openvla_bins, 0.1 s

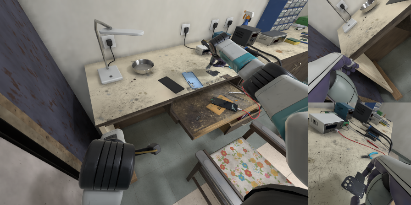R 364 -220 786, -11 56 82, 85 -38 37, 26, tips 16 17 107, 16 79 105, 6 37 86, -8 31 78, -19 32 71. L -105 162 411, 0 70 72, 44 64 -63, 93, tips 15 10 122, 21 -103 119, 4 -105 123, -13 -106 119, -28 -101 98. Camera 1358, 0 -70 -72

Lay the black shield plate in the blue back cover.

128 128 128 128 128 128 72 128 128 128 128 128 128 128 128 128 128 128 128 128 128 128 128 133 133 128 128 128 255 128 128 128 128 128 128 128 128 128 128 128 128 128 128 128
